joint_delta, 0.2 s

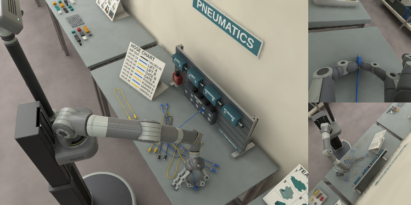R joints 26 84 32 70 117 -91 73, 640 -268 19, -16 -71 -69, -99 10 14, 7, tips 0 -18 158, 30 119 162, 0 12 160, -30 121 160. Torso joints 954. Base. Camera 299 -835 1515, 14 63 -76, 97 -24 -2

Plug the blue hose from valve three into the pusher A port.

R505469502524516492499493t500505498i500495504m500491496r500495504
